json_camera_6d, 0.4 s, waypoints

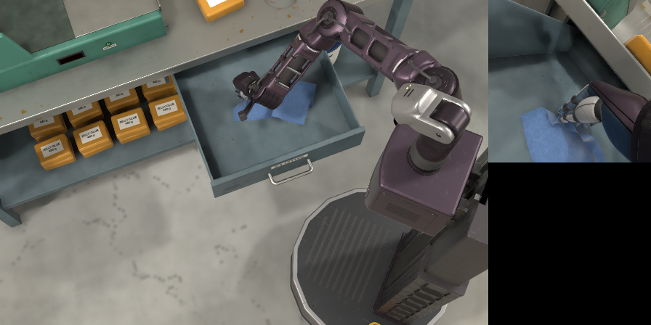R 0 -182 1986, 3 31 95, -58 -77 27, 0, tips 14 33 106, 22 42 106, 2 45 107, -11 38 102, -23 40 92. Camera 2571, -3 -31 -95
{"arm": {"position": [0.000, -0.182, 1.986], "rotation": [-0.812, 0.562, -0.156, -0.583, -0.767, 0.268], "gripper": 0.000, "thumb": [0.014, 0.033, 0.106], "index": [0.022, 0.042, 0.106], "middle": [0.002, 0.045, 0.107], "ring": [-0.011, 0.038, 0.102], "little": [-0.023, 0.040, 0.092]}}

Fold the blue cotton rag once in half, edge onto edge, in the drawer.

{"arm": {"position": [0.002, -0.175, 1.939], "rotation": [-0.857, 0.497, -0.135, -0.515, -0.810, 0.281], "gripper": 0.000, "thumb": [0.015, 0.059, 0.096], "index": [0.017, 0.030, 0.101], "middle": [0.004, 0.038, 0.103], "ring": [-0.011, 0.039, 0.102], "little": [-0.023, 0.040, 0.092]}}
